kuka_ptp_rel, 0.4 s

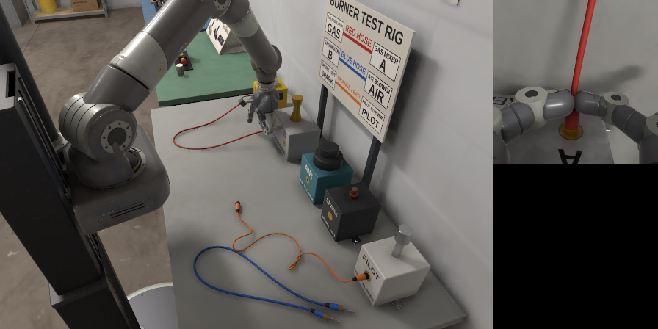R joints -23 55 5 84 -19 48 -63, 619 284 61, 0 0 -100, 15 99 0, 0, tips 0 -14 159, 30 95 176, 0 8 162, -30 95 176. Torso joints 880. Base. Camera 60 -673 804, 34 69 -64, 89 -46 -2

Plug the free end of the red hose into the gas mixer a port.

PTP_REL {A1 -0.43, A2 -0.82, A3 -0.02, A4 1.66, A5 0.20, A6 -1.04, A7 0.90}
SET_base({forward 0.3, left 0.0, turn_left -0.06})
